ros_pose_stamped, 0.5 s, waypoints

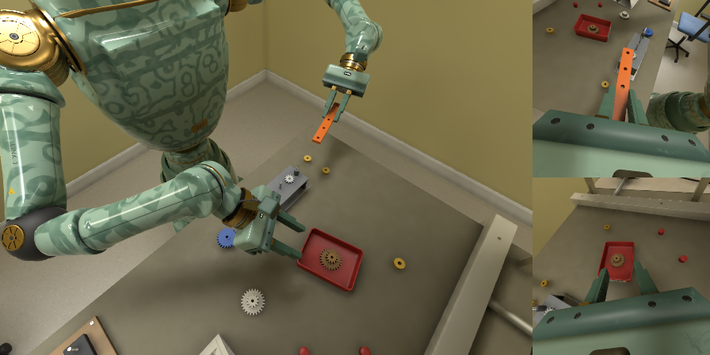R 601 -99 130, 67 39 -63, 51 -86 1, 44. L 453 233 146, 19 -74 -65, -97 -24 0, 21. Base. Camera 677 -265 588, -39 42 -82, 73 68 0
right_pose: {position: {x: 0.6014, y: -0.0991, z: 0.1305}, orientation: {x: -0.870, y: -0.242, z: -0.415, w: 0.109}}
right_gripper: {position: 0.0443}
left_pose: {position: {x: 0.4530, y: 0.2330, z: 0.1463}, orientation: {x: 0.715, y: -0.559, z: 0.332, w: 0.258}}
left_gripper: {position: 0.0212}
base: {forward: 0.0000, left: 0.0000, turn_left: 0.000}

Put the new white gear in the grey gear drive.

right_pose: {position: {x: 0.5903, y: -0.2133, z: 0.0765}, orientation: {x: -0.869, y: -0.250, z: -0.412, w: 0.112}}
left_pose: {position: {x: 0.4538, y: 0.2331, z: 0.1454}, orientation: {x: 0.715, y: -0.559, z: 0.332, w: 0.257}}
left_gripper: {position: 0.0152}
base: {forward: 0.0001, left: 0.0002, turn_left: 0.000}
